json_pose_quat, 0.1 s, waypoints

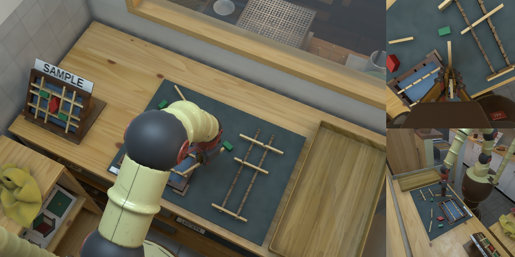R 503 105 97, 5 6 -100, -35 -93 -7, 7. Camera 77 -187 1352, 35 28 -89, 59 -81 -2
{"arm": {"position": [0.503, 0.105, 0.097], "rotation": [0.033, -0.983, 0.178, -0.018], "gripper": 0.007}}

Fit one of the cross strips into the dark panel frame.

{"arm": {"position": [0.486, 0.147, 0.091], "rotation": [0.054, -0.998, 0.028, -0.011], "gripper": 0.000}}
